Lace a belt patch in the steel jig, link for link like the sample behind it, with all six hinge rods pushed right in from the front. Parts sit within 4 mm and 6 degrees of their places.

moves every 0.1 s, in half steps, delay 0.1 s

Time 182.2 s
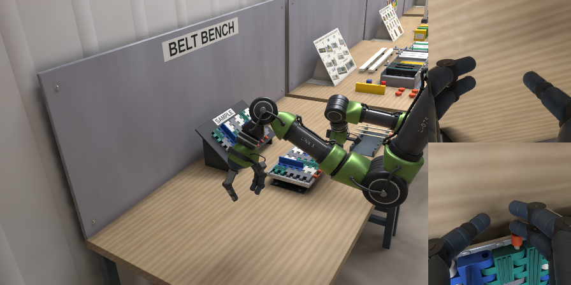C527 R596691567485597479443474422019t500481645i512518647m488518646e674638532 L508654480500600501413500451050t500534646i512467647m488467647e593635452

R500500500
hold
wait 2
R508496494
R515494491
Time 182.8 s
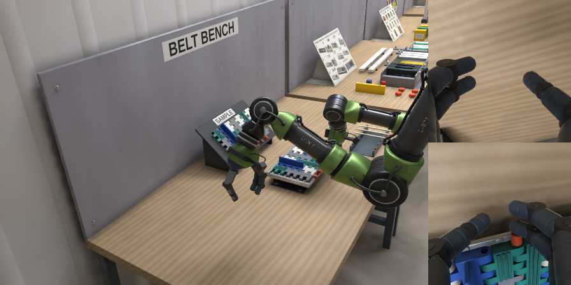C527 R595691568485597479443474422019t500481645i512518647m488518646e673638533 L508654480500600501413500451050t500534646i512467647m488467647e593635452

R519486497t500504499i500496499m500497499
R523478508502500499500t500501500i500498500m500498500
R541464533505500497500t500505499i500496499m500496499
R561456559507500496500t500499500i500501500m500501500
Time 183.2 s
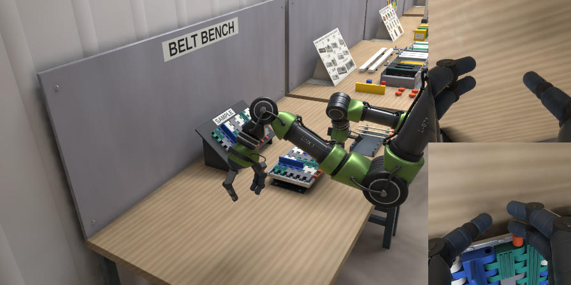C527 R598689568485597480443475422016t500483645i512516646m488516646e675638532 L508654480500600501413500451050t500534646i512467647m488467647e593635452

R587462587508500494500t500499501i500501501m500501501
R603476604510500492500i500501501m500501501
R613490612510500492500
R617496615513500491500
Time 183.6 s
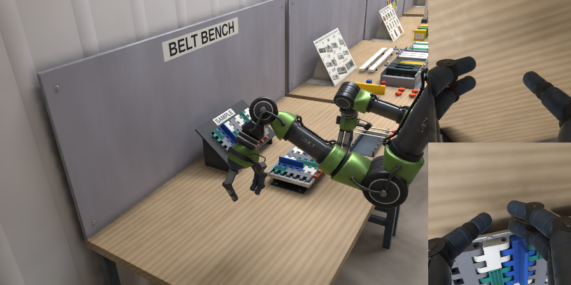C527 R611683582488598484443480421017t500483646i512516647m488516647e679638530 L508654480500600501413500451050t500534646i512467647m488467647e593634452

R618500616513500491500
R618500618513500491500
R618498618513500491500
R618498618513500489500
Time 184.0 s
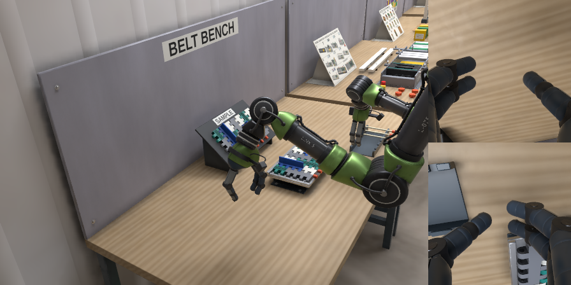C527 R630683601492599489442487420016t500483646i512516647m488516647e681638529 L508654480500600501413500451050t500534646i512467647m488467647e593634452

R618498618513500489500
R616502617513500491500
R610514609513500491500
R597528596512500493500
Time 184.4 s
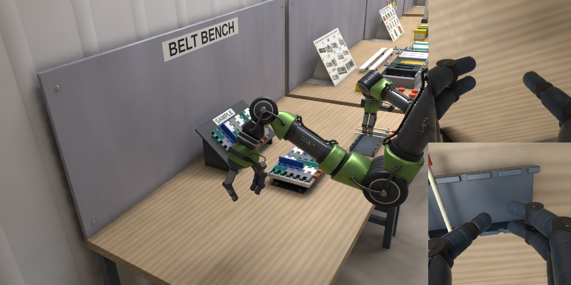C527 R646683618496600495442493419016t500483646i512516647m488516647e679638532 L508654480500600501413500451050t500534646i512467647m488467647e593634452

R571534568510500494500
R544532545
R523522523
hold
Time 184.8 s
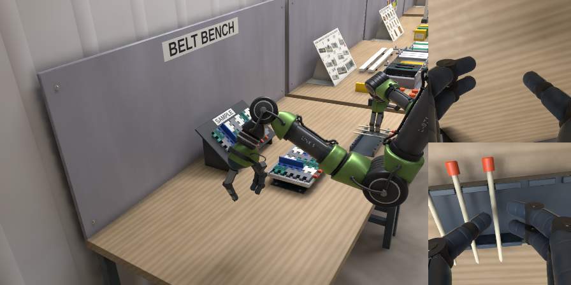C527 R660688632499600499441499419016t500483646i512516647m488516647e678638536 L508654480500600501413500451050t500534646i512467647m488467647e593634452

R504504501502500499500
hold
hold
R501498498
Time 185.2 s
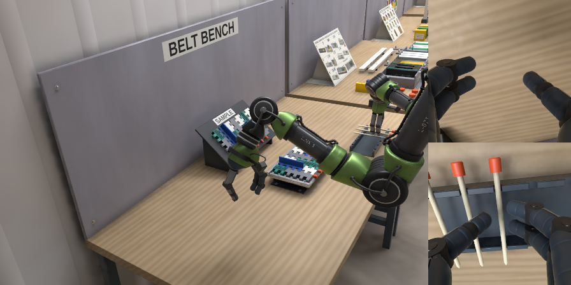C527 R660689633500600500441500419016t500483646i512516647m488516647e678638536 L508654480500600501413500451050t500534646i512467647m488467647e593634452

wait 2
R500502500500498500500
R498508499
R498518499
R499524498
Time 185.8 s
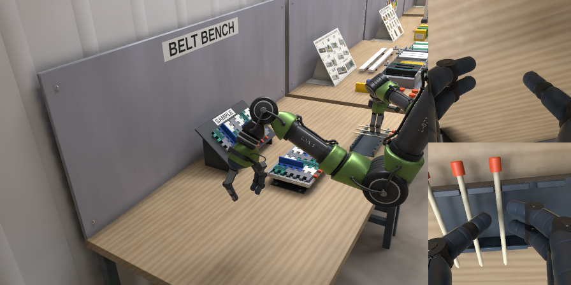C527 R660690633500600500442501419016t500483646i512516647m488516647e678638536 L508654480500600501413500451050t500534646i512467647m488467647e593634452

R501526498
R502522499t500505500i500495500m500495500
R502518499i500494500
R502512499t500506500i500494500m500494500
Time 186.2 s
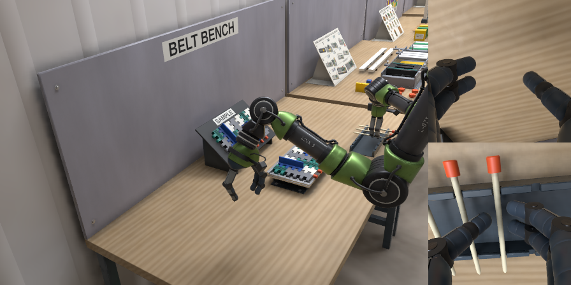C527 R660694633500600500442500418015t500484646i512515647m488515647e678638536 L508654480500600501413500451050t500534646i512467647m488467647e593634452

Rt500506500i500494500m500494500
Rt500506500i500494500m500494500
Rt500502499i500498499m500498499
Rt500507496i500494497m500494497
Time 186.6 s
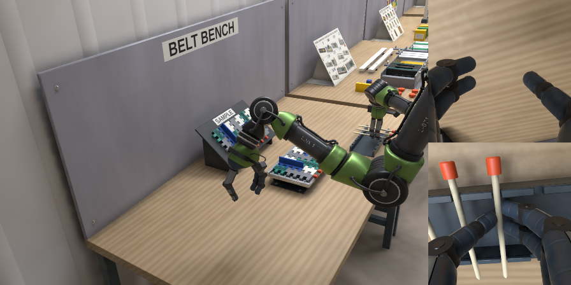C527 R660695633500600500442500418004t500489646i512510648m488510647e678638536 L508654480500600501413500451050t500534646i512467647m488467647e593634452

Rt500513493i500489494m500490495
Rt500516492i500487494m500488494
hold
R501498498i500487494m500488494
